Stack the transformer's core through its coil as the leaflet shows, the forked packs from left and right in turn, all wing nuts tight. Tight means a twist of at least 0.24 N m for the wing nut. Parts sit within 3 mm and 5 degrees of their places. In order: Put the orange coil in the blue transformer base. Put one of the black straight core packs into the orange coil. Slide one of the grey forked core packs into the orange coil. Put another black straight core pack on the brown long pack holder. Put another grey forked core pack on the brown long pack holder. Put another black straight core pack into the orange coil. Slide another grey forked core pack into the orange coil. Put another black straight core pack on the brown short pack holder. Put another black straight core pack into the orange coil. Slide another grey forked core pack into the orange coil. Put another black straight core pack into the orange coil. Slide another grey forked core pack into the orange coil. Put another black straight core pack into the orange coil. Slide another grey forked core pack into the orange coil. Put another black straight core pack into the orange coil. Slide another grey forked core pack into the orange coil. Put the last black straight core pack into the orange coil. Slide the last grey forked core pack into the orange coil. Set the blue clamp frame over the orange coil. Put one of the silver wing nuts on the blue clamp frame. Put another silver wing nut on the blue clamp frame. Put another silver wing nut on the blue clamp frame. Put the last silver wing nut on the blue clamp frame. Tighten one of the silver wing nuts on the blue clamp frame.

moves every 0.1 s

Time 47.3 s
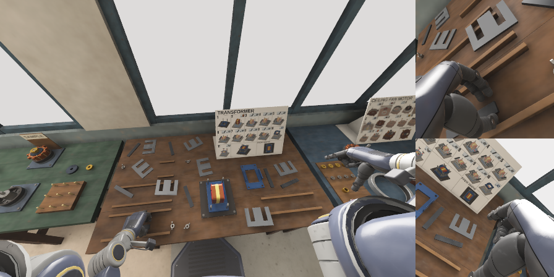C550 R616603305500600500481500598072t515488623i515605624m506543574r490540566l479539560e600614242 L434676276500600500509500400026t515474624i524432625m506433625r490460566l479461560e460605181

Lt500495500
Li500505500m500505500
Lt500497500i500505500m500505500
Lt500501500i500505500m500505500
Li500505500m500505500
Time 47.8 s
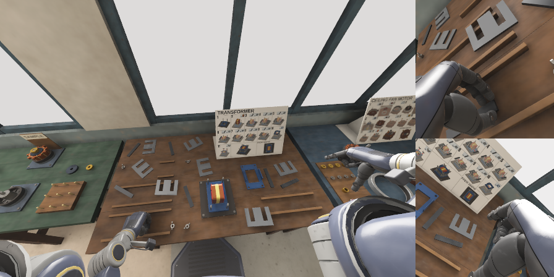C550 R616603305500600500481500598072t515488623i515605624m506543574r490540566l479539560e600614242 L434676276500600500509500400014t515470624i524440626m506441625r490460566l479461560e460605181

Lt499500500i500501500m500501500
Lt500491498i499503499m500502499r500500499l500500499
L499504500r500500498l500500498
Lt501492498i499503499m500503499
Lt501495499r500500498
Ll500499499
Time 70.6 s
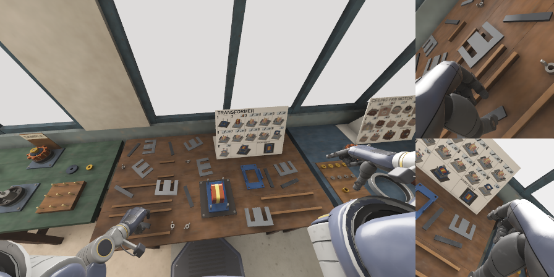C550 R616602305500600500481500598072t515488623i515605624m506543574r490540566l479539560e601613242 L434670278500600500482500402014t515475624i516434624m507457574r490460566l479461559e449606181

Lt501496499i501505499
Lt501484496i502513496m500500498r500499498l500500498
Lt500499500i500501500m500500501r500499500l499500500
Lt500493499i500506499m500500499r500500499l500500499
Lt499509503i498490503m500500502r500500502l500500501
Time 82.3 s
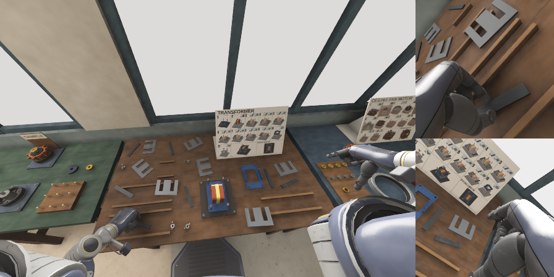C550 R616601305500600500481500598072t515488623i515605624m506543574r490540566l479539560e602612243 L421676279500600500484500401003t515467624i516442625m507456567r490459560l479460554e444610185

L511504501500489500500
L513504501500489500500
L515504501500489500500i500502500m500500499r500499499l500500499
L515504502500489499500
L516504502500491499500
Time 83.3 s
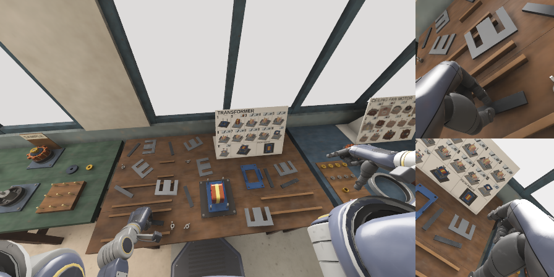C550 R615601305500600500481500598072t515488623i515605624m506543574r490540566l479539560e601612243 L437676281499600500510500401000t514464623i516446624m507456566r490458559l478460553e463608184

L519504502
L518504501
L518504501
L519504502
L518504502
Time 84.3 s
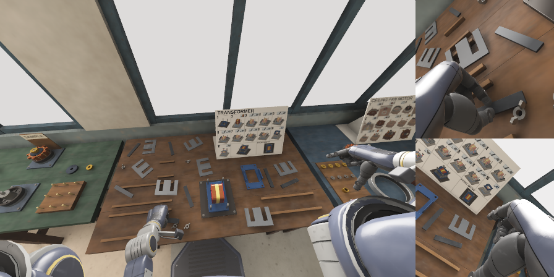C550 R615601305500600500482500598072t515488623i515605624m506543574r490540566l479539560e601613243 L455676283499600500510500401000t514464623i516446624m507456566r490458559l478460553e474604185

hold
hold
hold
L500502501
L501502503
L503502504
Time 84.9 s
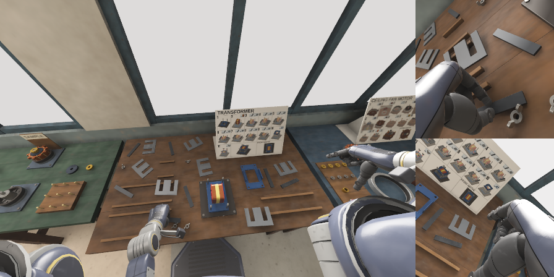C550 R615601305500600500481500598072t515488623i515605624m506543574r490540566l479539560e601613243 L456676284500600500510500401000t514464623i517446624m507456566r490458559l478460553e475604186

L505502505e501502502
L507502504
L508502502e501499500
L499501500e500499500
hold
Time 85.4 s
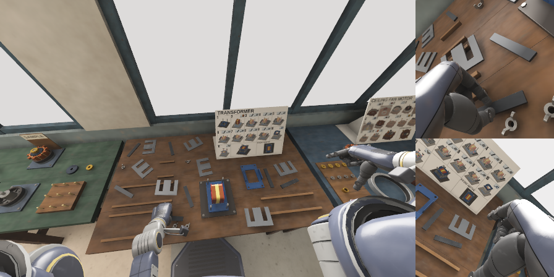C550 R615601305500600500481500598072t515488623i515605624m506543574r490540566l479539560e601613242 L458676285500600500510500401000t515464623i516446624m507456566r490458559l478460553e475605186

hold
hold
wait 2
Le494501497
Le482504494
Le475505493
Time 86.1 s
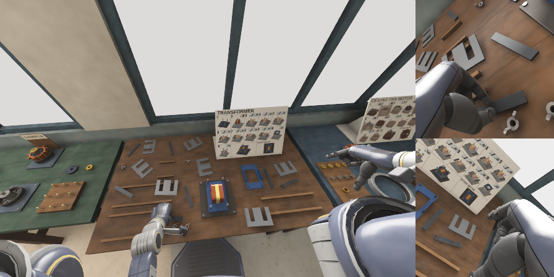C550 R615601305500600500482500598072t515488623i515605624m506543574r490540566l479539560e601613242 L458676285500600500510500401000t515464623i516446624m507456566r490458559l478460553e471606185

Le473505494
Le473504495
Le472504496
Le471504498
Le474503499
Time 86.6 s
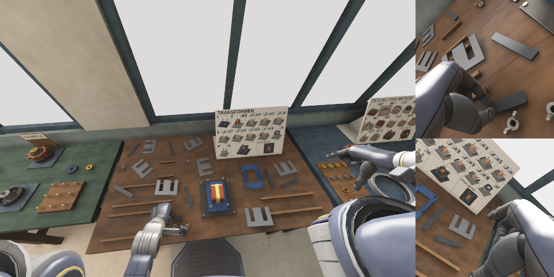C550 R615601305500600500481500598072t515488623i515605624m506543574r490540566l479539560e601613242 L458676285500600500510500401000t515464623i516446624m507456566r490458559l478460553e456608183

hold
hold
hold
L500503499t500498500i500502500
L502504500500498500500
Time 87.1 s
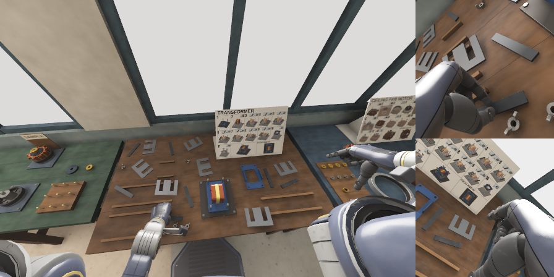C550 R615601305500600500482500598072t515488623i515605624m506543574r490540566l479539560e601612243 L458675285500600500510500401000t515463623i517447624m507456566r490458559l478460553e453608183

R499500499 L499501500500500500500t500498500i500502500
Lt501497499i500502499
Li500502499
hold
Li500502500
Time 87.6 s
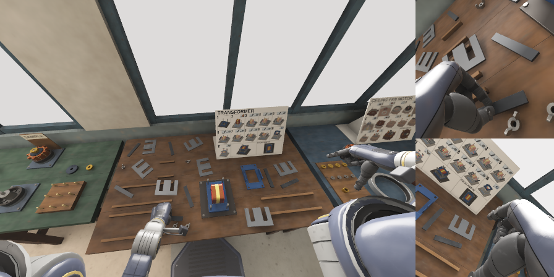C550 R616601305500600500481500598072t515488623i515605624m506543574r490540566l479539560e602612242 L458675285500600500510500401000t515461623i517449624m507456566r490458559l478460553e453609183

Lt500502502i499497502m499500508r500502507l501501506
Lt500500502i500500502
Lt500498501i500501501m500500506l500501505
L499502499t500495500
L499503498t500497499i500503499
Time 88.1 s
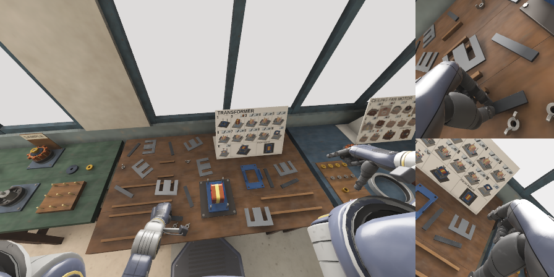C550 R616601305500600500481500598072t515488623i515605624m506543574r490540566l479539560e601612243 L458675285500600500510500401000t515461625i517448626m506456574r490460566l479461560e453608183

L499503498t501493498i501507498m500500498r500500498l500500499
Lt501493498i501507498m500500497r500500497l501500497
Lm500500497
Lm500500497r500500497l501500497
L500503499i501504499m500500497r500500497
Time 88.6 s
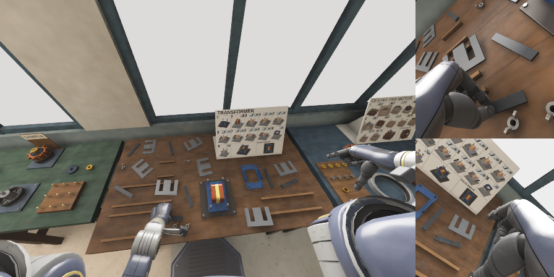C550 R615601305500600500481500598072t515488623i515605624m506543574r490540566l479539560e601612243 L458675285500600500510500401000t515460625i517450625m506456570r491460562l479461556e453608183

L501503500500499500500t501494499r499499498l500499499
L502503500500498500500t501493498i501505498
R499501500 L504503501500497500500t501492498m500500499l500499499
L504503501500497500500i501506498r500499499
L504503501500498499500i501507498m500500499l500500499
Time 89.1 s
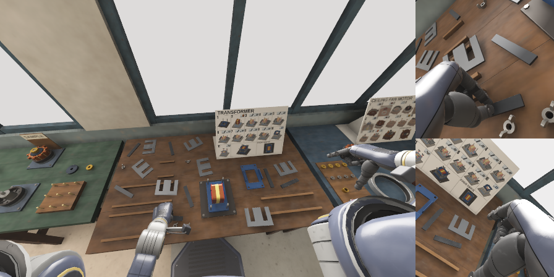C550 R616600305500600500482500598072t515488623i515605624m506543574r490540566l479539560e602612243 L460675285500600500514500401000t514459624i517448626m506456568r490459560l479460555e456608183

L502503500500498499500m500500499r500499499l500500499
L500503499500499500500r500500499
L500503499t502494498
Li501506498
hold
Lt502495498
Lt502496499i500504499m500500501r500500501l500500501
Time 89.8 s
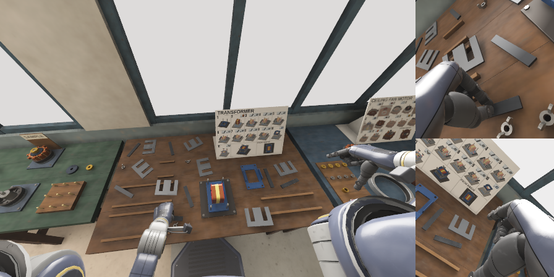C550 R615601305500600500481500598072t515488623i515605624m506543574r490540566l479539560e601612243 L460675286500600500515500401000t514459624i517449625m506456567r490459559l479460554e457608183

Lt502496499i500503499m500500502r500500502l500500502
Lt502494498i501505498m500500503r500500502
L499502499t502493498i501507498m500500501r500500501l501500500
L495500499m500500499r500500499
L490497499500501500500m500500497r500500498l500500498
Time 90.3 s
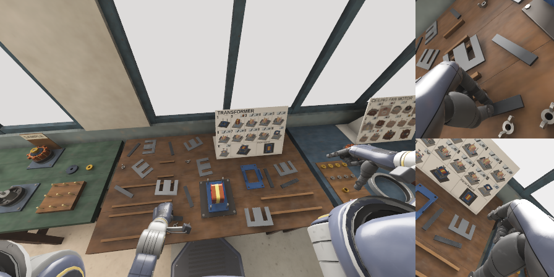C550 R615601305500600500481500598072t515488623i515605624m506543574r490540566l479539560e601612243 L459675285500600500515500401000t514459624i517448626m506456569r490459561l479460555e457608183

L484497499500504500500
L478500498500507500500
L474501498500509500500
L473501498500509499500
L475501499500508499500
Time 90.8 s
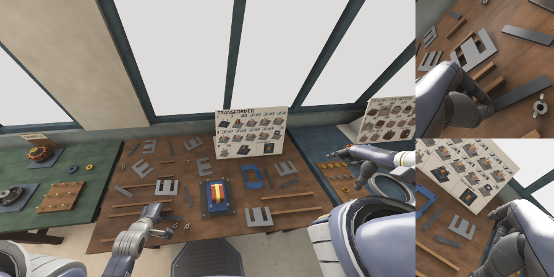C550 R615601305500600500481500598072t515488623i515605624m506543574r490540566l479539560e602612243 L447674284501600500501500400000t514459624i517449626m506456567r490459559l478460554e442608183

L478502499500508500500
L484504499501505501500r500499499
L491508499
L496507499500500500500
hold
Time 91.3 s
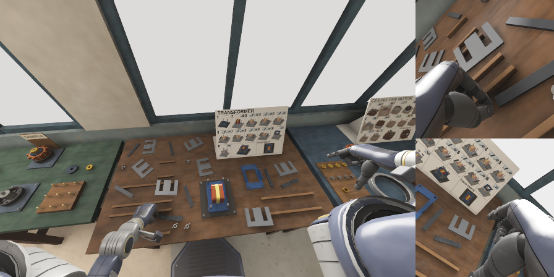C550 R616600305500600500481500598072t515488623i515605624m506543574r490540566l479539560e602612243 L441675284500600500495500400000t514459624i517449626m506456567r490458559l478460554e433607183

hold
hold
L499505500
L499506499
L501505499
L504504499
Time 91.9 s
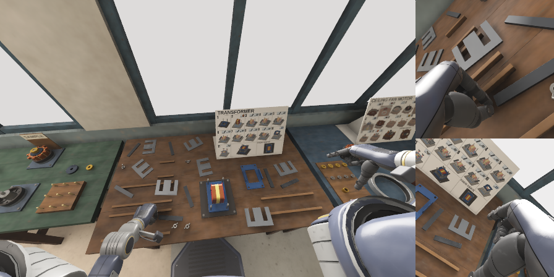C550 R616600305500600500481500598072t515488623i515605624m506543574r490540566l479539560e602612243 L442676284500600500495500400000t514459624i517449626m506456567r490458559l478460554e433607183

L506503499
L506502499
L505502499
L505503499
L505503499
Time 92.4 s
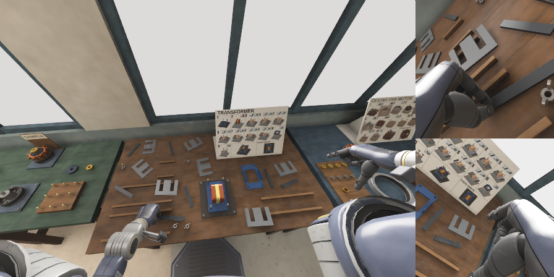C550 R616600305500600500481500598072t515488623i515605624m506543574r490540566l479539560e602612243 L445676284500600500495500400000t514459624i517449626m506456567r490458559l478460554e436607183

L503503500
hold
L500504499
hold
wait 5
L501496499t502494498i501506498
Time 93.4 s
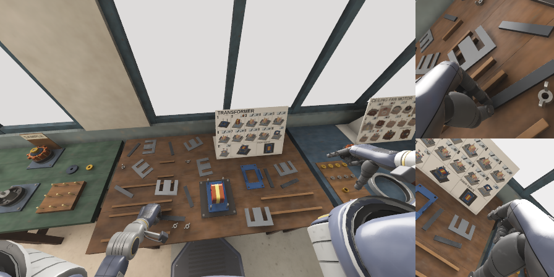C550 R616600305500600500481500598072t515488623i515605624m506543574r490540566l479539560e602612243 L445676284500600500495500400000t514459624i517449626m506456567r490458559l478460554e436607183

L505487499500501500500t501496499i500503499m500500502r500500502l501500502
L516482499t501507500i499490501m500500506r500501505l501501504
L528483498t501520500i499480500m500500506r500500504l500501503
L534489499t501528501i499473500m500500505r500500503
L536497500t500530500i499470499r500500502l500500502
